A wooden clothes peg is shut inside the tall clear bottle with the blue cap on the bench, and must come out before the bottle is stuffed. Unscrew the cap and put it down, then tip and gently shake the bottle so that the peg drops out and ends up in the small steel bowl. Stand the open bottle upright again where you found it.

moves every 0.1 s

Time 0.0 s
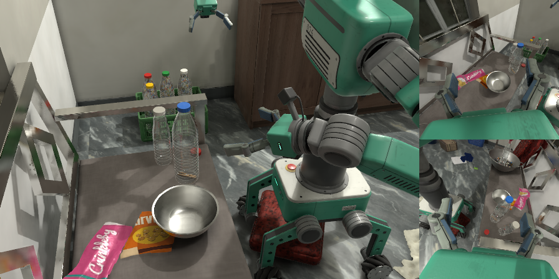C538 R501629568519547414403498478116e551580669 L517623415425532558558488581116e637629365

R501499501 L501498501
Le500495499
Le502487498
Le504481497
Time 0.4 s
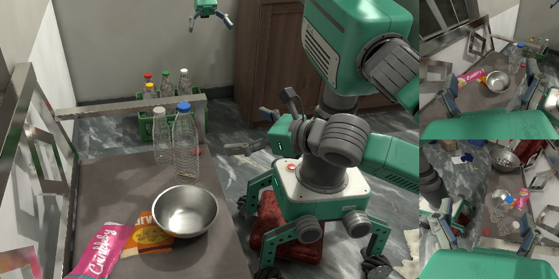C538 R501629568519547414403498478116e551580669 L517623415425532558558488581116e638627365

Le504480497
Le502482498
Le503482498
Le503483498
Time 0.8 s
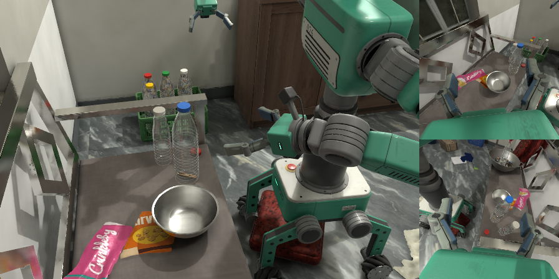C538 R501629568519547414403498478116e551580669 L517623415425532558558488581116e639619364

Le500486499
Le501485499
L501498500e502482499
Le501483499
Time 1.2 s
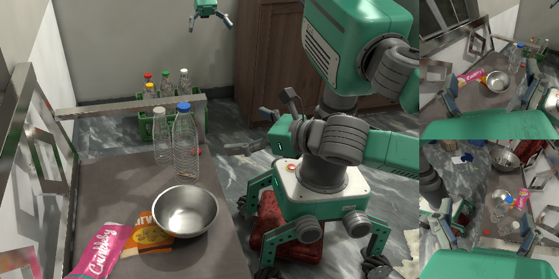C538 R501629568519547414403498478116e551580669 L517623415425532558558488581116e640613364

Le499487499
Re499499499 Le499487500
Re499500499 Le499486500
Le498485501
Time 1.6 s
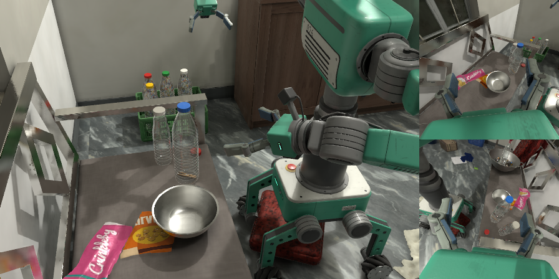C538 R501629568519547414403498478116e551580669 L517623415425532558558488581116e640607364

Le500486500
Le498486501
Le498484501
Le498486501
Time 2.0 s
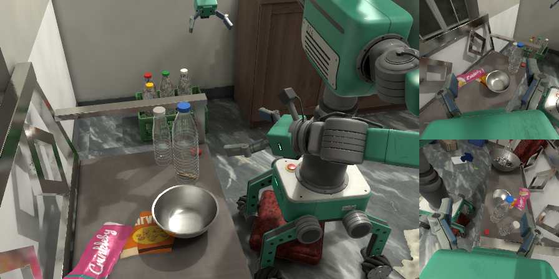C538 R501629568519547414403498478116e551580669 L517623415425532558558488581116e640601365

Le498486501
L501500502e496488501
L499506509e494497498
L497515517500501501500e487509495
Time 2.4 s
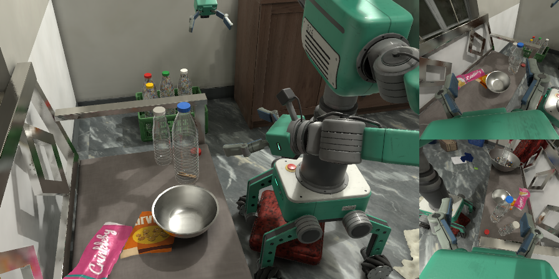C538 R501629568519547414403498478116e551580669 L517625417425532558558488581116e639597365

L495525527500502502500e480517492
L493532533500502503500
L493535538500502503500
L495535537500502502500
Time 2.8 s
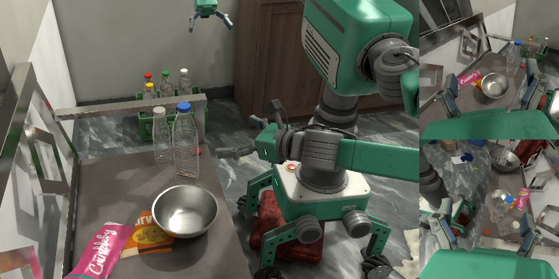C538 R501629568519547414403498478116e551580669 L513639431426529561561491579116e629603361

L497525527500502501500
L499514515500501501500
L500507509
L500507509500501501500
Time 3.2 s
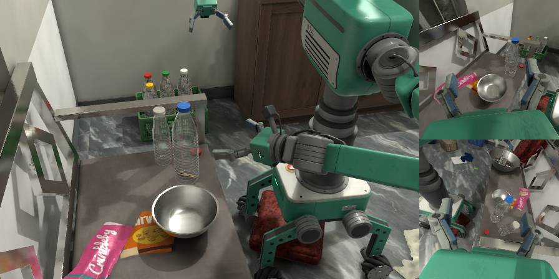C538 R501629568519547414403498478116e551580669 L512646437426528562562491578116e621607360

L500508509
Re499499499 L499508509e488503499
L499508509e488504499
L499509511500501500500e489508499
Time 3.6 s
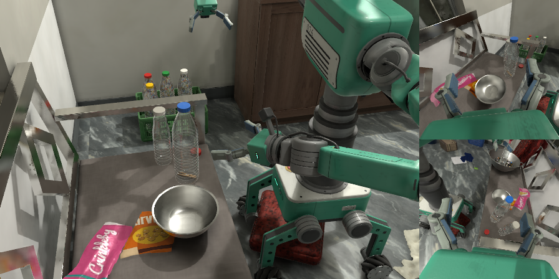C538 R501629568519547414403498478116e551579669 L512649441427527563563491577116e617608359

L499510510500501501500
L499511511
L500513512500500501500
L499512513
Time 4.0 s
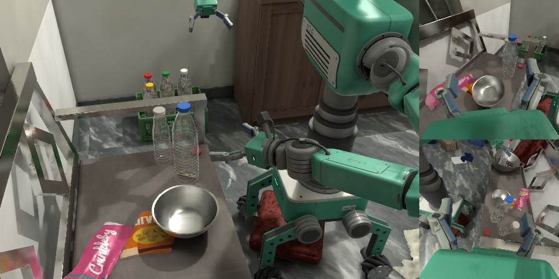C538 R501629568519547414403498478116e551579669 L511655446427526563564492577116e612615359

L499512514499501501500
L499513514
L498520521500501501500
L496530530500502502500e472535507
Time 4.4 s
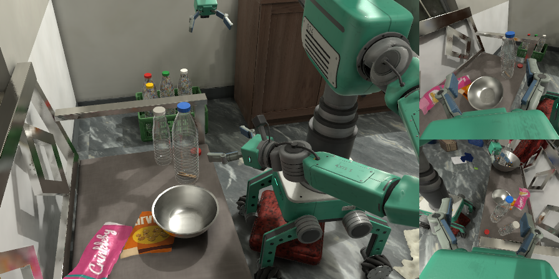C538 R501629568519547414403498478116e551579669 L509663454428525564565493576116e606623360

L494536537500502503500e465540511
L493536538500502503500e463537514
L494536538500502502500
L493537538500503502500
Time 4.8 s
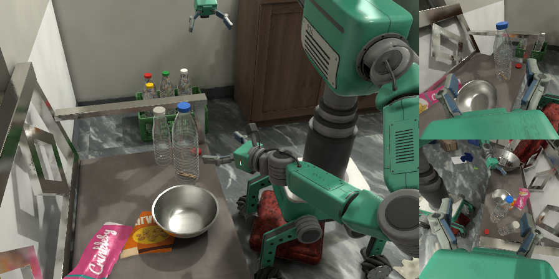C538 R501629568519547414403498478116e551579669 L506679470429522567568496573116e592639366

L492537538500503502500
L490536537500502503500
L488536537500502503500e483544532
L487535536500502502500e486543535
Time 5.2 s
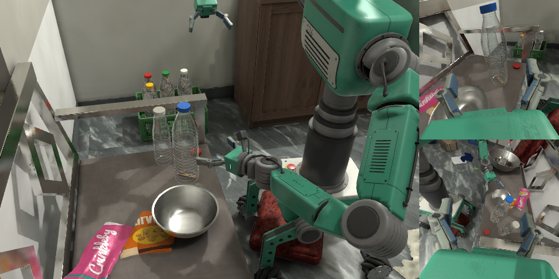C538 R501629568519547414403498478116e551579669 L501694486431519570571499571116e583658378

L485531532500501502500e488537534
L485525526500501502500e491530530
L490515516
L496505506
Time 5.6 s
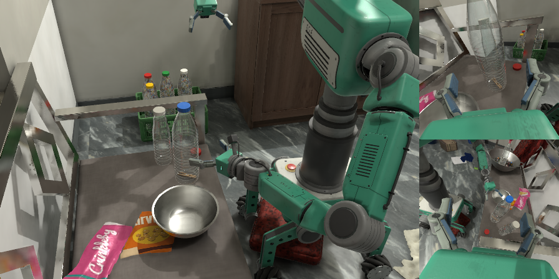C538 R501629568519547414403498478116e551579669 L496704496431517571572500570116e579671390

hold
R501498499
hold
L501499499
R500500497501500500460 L498500502
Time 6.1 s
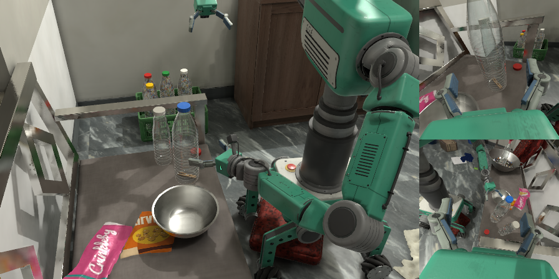C538 R501629568519547414403498478116e551579669 L496704495431518571572500570116e579671390

R499502492504501499460 L491501509
R496506485509503497460 L483503517
R493509478513505495460 L474505526
R491511474515506495480 L469507531500501501500
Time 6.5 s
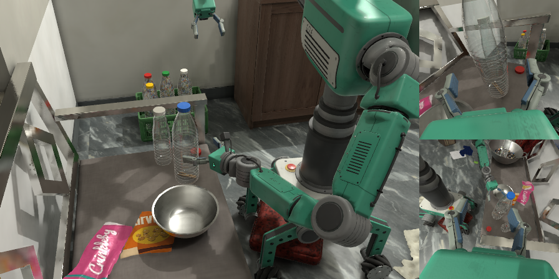C538 R499632563518555419402504481076e545572662 L489706502431517571572500570116e572673396

R490511472516507495500 L470507531e476512536
R492509476514506496500e479474463 L477505525500500500500e482509529
R497504486508504498500e488492483 L489501513
R500500496e495508502
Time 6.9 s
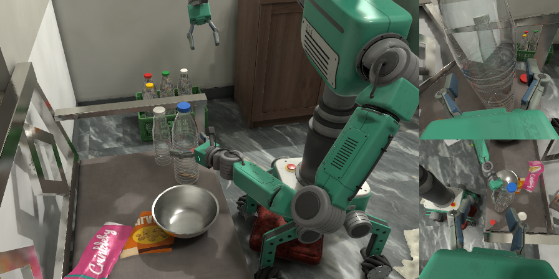C538 R495637554516569429401513490069e537561649 L479708512432517571572500569116e564677408

R500500496503502500500e495504498 L499499501500500500468
R496505486508504498500e488485474 L495500505
R492509475514506497500e482472451 L493501507
R490510470516508497500 L496499504
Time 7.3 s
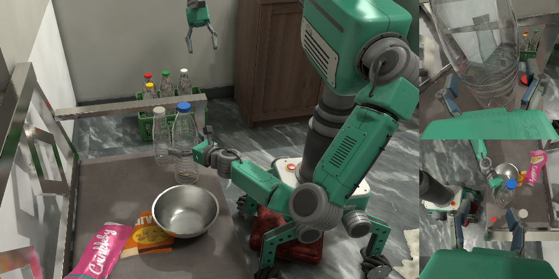C538 R493639549514576436401516497069e533557640 L477709514432517571572500569111e563677410

R490511471516509497500
R490511472516510498500
R491511472516510498500
R491511472516510499500
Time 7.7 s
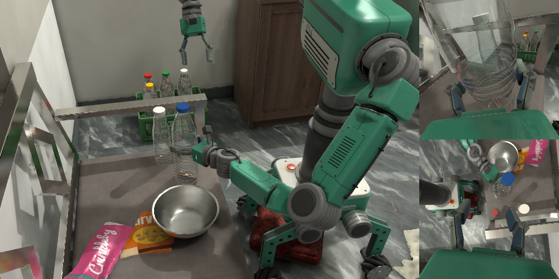C538 R489644537510588454403519515069e529546613 L477709515432517571572500569086e563677411

R490512472516510499500
R490512473515510500500
R491513474515511500500
R491514474515511501500e503507435
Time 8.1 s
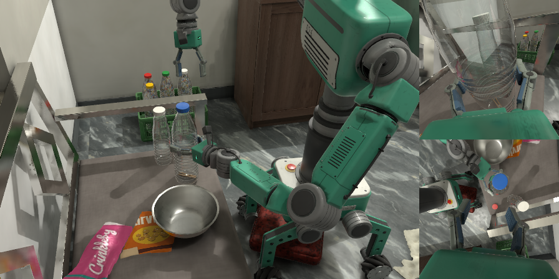C538 R485649527507595471406516530069e529544584 L477709515432517571572500569086e563677411

R491515474515511502500e503512437
R491515476515511502500e504517440
R493514479513510502500e502520451
R495512484510507502500e498520468
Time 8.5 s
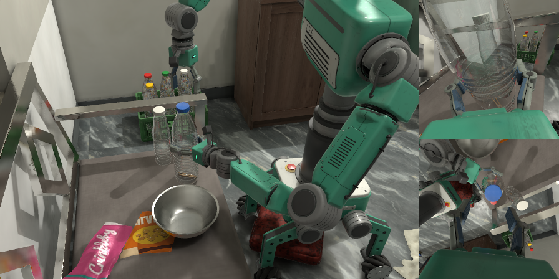C538 R480657515502600494413505549069e531550560 L477709514432517571572500569086e563677411

R496507490507505502500e496515483 L500498501
hold
R500499500
hold
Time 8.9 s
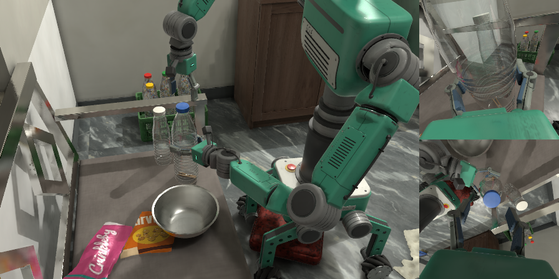C538 R479659512500600500415500553069e530553556 L477709514432517571572500569086e563677411

hold
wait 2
R501498502 L501497501
hold
R501498502 L501497501
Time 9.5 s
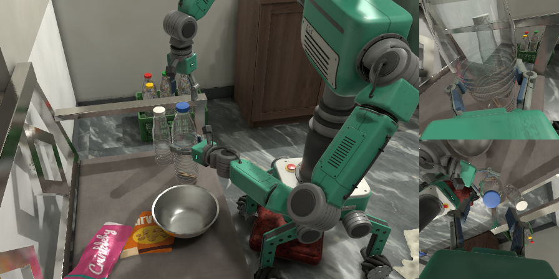C538 R479659512500600500415500553069e530553556 L477708515432517571572500569086e563677411

hold
hold
R501506502
R500515503
R500524504
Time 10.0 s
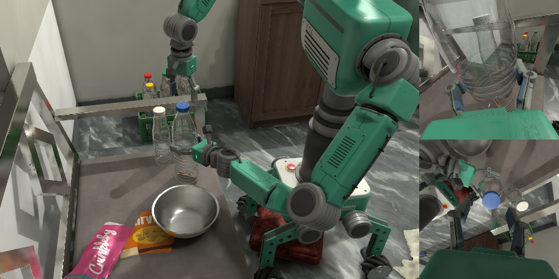C538 R479662513500600500415500553069e529554556 L477708515432517571572500569086e562677411

R499527503
R500523502
R500516502
R501507501
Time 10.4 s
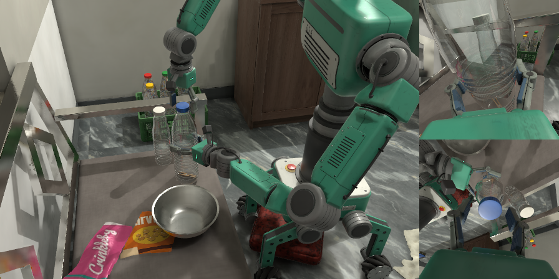C538 R478672514500600500415500553069e526560554 L477708515432517571572500569086e562677410

R501501501
hold
R501499501500500501460
R501499501500500501460
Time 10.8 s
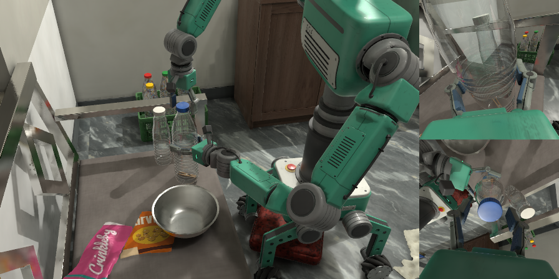C538 R478673514500600500415500553069e526560553 L477708515432517571572500569086e562677411

R501498501500500500460
hold
R500498501500500500460
R501499501500500500490
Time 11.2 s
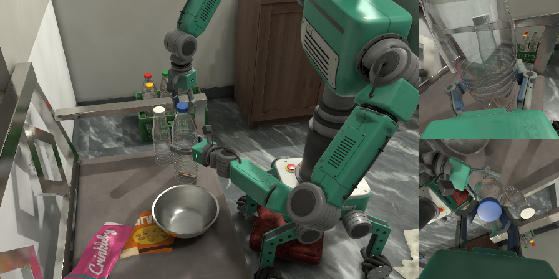C538 R478673514500600500415500553040e526560553 L477708515432517571572500569086e562677411

R501499501500498500490
R501499501500487500490
R501499501500473500500e489505513
R502498500499458500500
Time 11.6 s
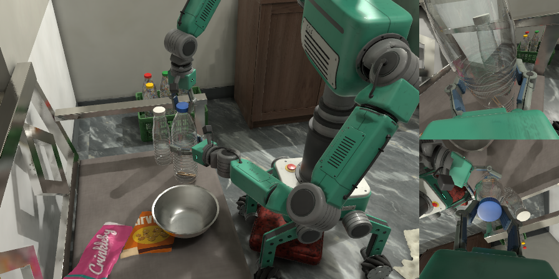C538 R478673514499600501407499537040e525560555 L477708514431517571572500570086e562677410

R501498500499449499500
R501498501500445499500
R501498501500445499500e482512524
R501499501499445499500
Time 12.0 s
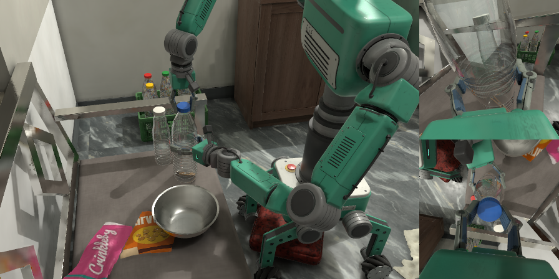C538 R478673514499600501407500464040e519562563 L477708515431517571572500569085e562677410

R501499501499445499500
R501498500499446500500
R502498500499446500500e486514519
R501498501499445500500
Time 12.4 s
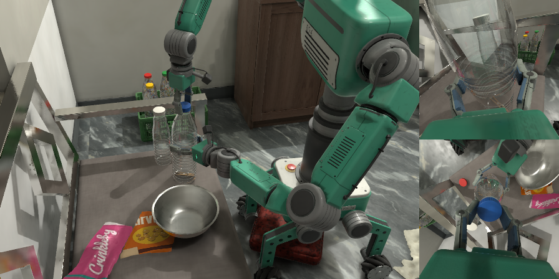C538 R478672513500600500460500408040e514567571 L477708514432517571572501569087e562677410

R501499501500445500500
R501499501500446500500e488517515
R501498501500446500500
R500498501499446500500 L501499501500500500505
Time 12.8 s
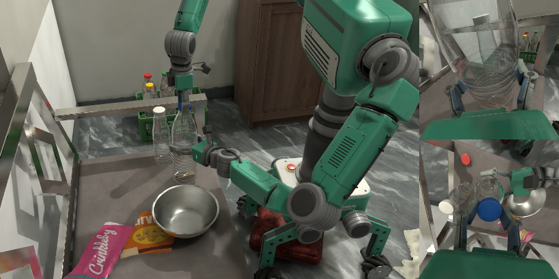C538 R478672514500600501537500407040e510572578 L477708514432517571572500569089e563677411

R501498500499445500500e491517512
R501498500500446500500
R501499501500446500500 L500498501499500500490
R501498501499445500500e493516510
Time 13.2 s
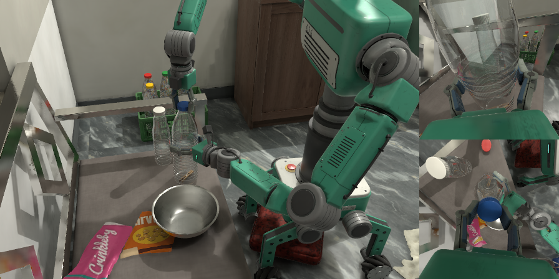C538 R478672514500600501592500460040e507577582 L477709515432517571572500569088e562676410

R501498500499445500500 L501498501500500500495
R501499500499446499500e493518509 L501498501
R501498500499446499500
R501499501500445499500
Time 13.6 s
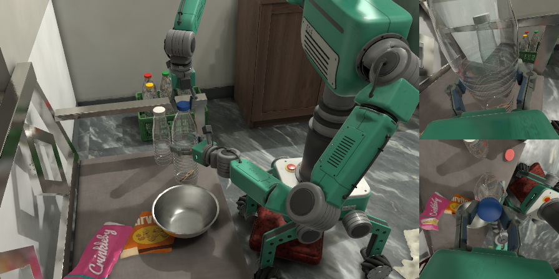C538 R478672513500600501596500528040e505582586 L477709514432517571572499569086e562676410

R501499501500445499500e495516505
R501498501500445499500
R501499501500446499500
R501498501500446500500e496514504
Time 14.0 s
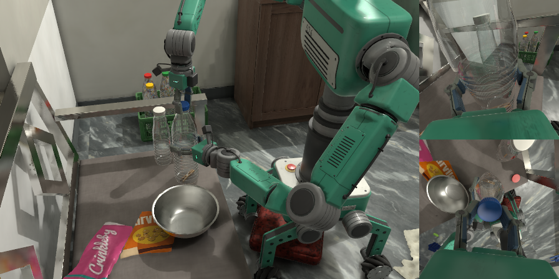C538 R478672514500600500539500592040e504586589 L477708515432517571572498569086e562676410

R501499500500445500500
R501499501500445499500
R501498501500449499500e498509501
R501497500500467500500
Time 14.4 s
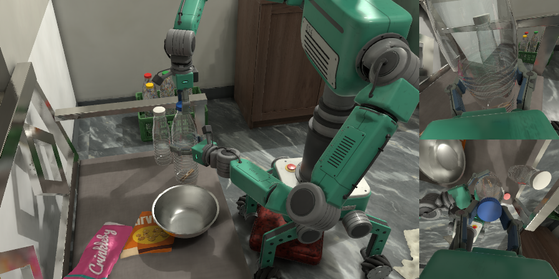C538 R479672514500600500464500593040e503590591 L477708515432517571572499569086e562676410

R500495500500487500500
R500492500
R500490500
R500491500 L501501500
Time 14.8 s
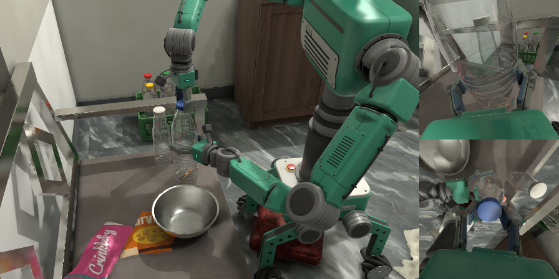C538 R478671514500600501453499588040e503590591 L477707515432517571572499569086e562676410

hold
hold
hold
R501499500
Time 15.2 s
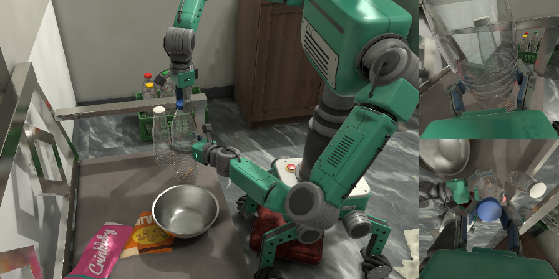C538 R478670514500600501454499589040e503590590 L477707515432517571572500569086e561676410

R501503501499496500500
R501503501499479500500e498509502
R501500501500461500500
R501499501500452500500e498510502
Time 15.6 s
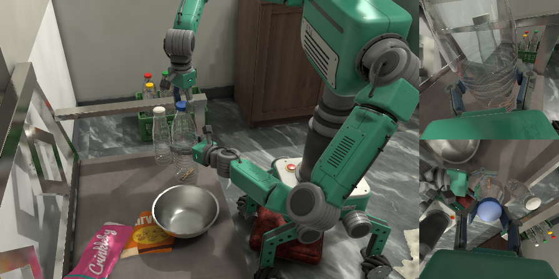C538 R478671514500600501424499565040e502592591 L477708515432517571572500569086e562676410

R501499501500453499500
R501498501500470499500
R501495501500488500500
R502492501
